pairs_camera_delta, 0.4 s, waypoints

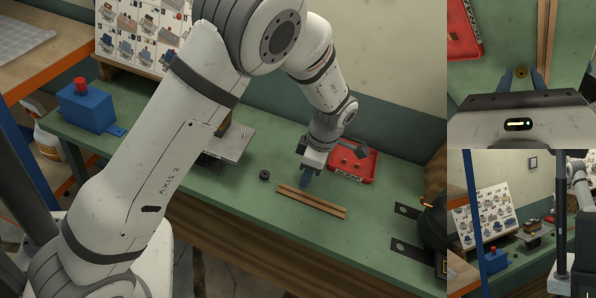R 209 69 814, -7 69 72, -42 64 -65, 40. Base. Camera 648, 8 -68 -72

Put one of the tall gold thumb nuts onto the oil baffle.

position x=+0 y=+0 z=+0 grip=-22 | base forward=+0 left=+0 turn_left=+0.0
